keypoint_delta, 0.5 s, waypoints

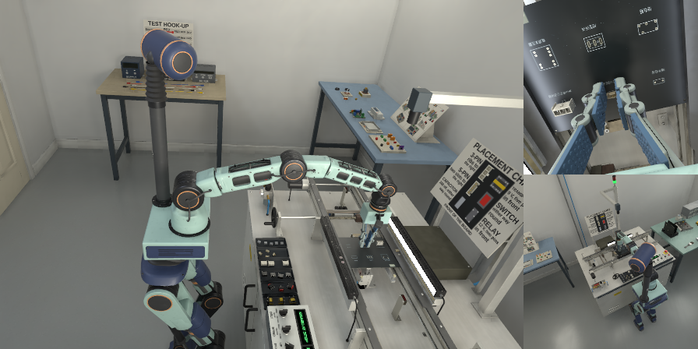R 503 944 1054, 0 100 3, -100 0 -10, 14. Base. Camera 1066, 5 53 85, 100 -9 0

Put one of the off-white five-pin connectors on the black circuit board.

R500502500515500502485500499 B500500500
